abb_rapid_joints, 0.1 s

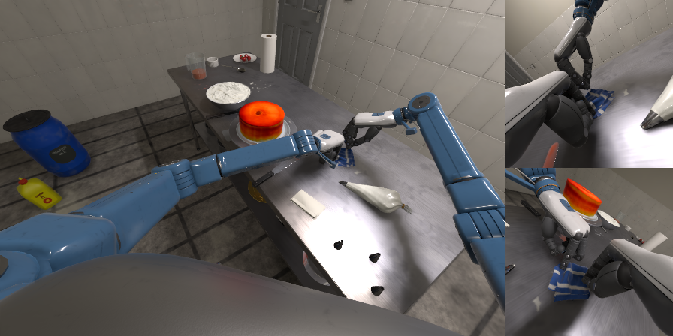R joints 55 29 -33 59 85 -81 -56, 881 -250 58, -4 17 -98, 37 92 15, 0, tips 13 70 171, 26 70 177, 4 77 179, -18 70 173, -39 72 155. L joints 53 15 -68 86 24 -44 42, 820 -182 18, 24 -29 -93, -78 51 -36, 0, tips 30 -63 114, 24 -70 177, 8 -62 105, -14 -57 94, -31 -55 84. Torso joints 382. Camera 136 17 653, 65 16 -75, 23 -97 0
T_ROB_R: MoveAbsJ [55.1,28.7,-33.4,59.0,85.1,-80.5,-56.4], vmax, fine, tool0;
T_ROB_R: g_MoveTo 0.0;
T_ROB_R: Set_thumb [13.3,69.8,171.2];
T_ROB_R: Set_index [25.8,70.2,177.5];
T_ROB_R: Set_middle [3.6,76.8,179.3];
T_ROB_R: Set_ring [-17.5,69.8,172.9];
T_ROB_R: Set_little [-38.9,72.3,155.4];
T_ROB_L: MoveAbsJ [52.9,14.7,-68.2,86.5,23.7,-44.0,41.9], vmax, fine, tool0;
T_ROB_L: g_MoveTo 0.0;
T_ROB_L: Set_thumb [29.9,-62.7,114.2];
T_ROB_L: Set_index [24.1,-69.8,177.4];
T_ROB_L: Set_middle [8.3,-61.7,105.3];
T_ROB_L: Set_ring [-14.3,-57.1,93.7];
T_ROB_L: Set_little [-31.4,-55.4,84.4];
Set_torso [382.1];

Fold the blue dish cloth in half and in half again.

T_ROB_R: MoveAbsJ [50.6,31.6,-28.9,63.1,89.4,-79.5,-57.0], vmax, fine, tool0;
T_ROB_R: Set_thumb [23.8,88.3,162.7];
T_ROB_R: Set_index [28.8,56.2,170.5];
T_ROB_R: Set_middle [6.1,65.3,173.8];
T_ROB_R: Set_ring [-17.5,73.8,172.9];
T_ROB_R: Set_little [-38.9,76.3,155.4];
T_ROB_L: MoveAbsJ [52.8,14.6,-68.3,86.3,23.7,-44.0,41.9], vmax, fine, tool0;
T_ROB_L: Set_thumb [29.9,-62.8,114.2];
T_ROB_L: Set_index [24.1,-67.8,176.4];
T_ROB_L: Set_middle [8.3,-61.7,105.2];
T_ROB_L: Set_ring [-14.3,-57.1,94.1];
T_ROB_L: Set_little [-31.3,-54.9,84.6];
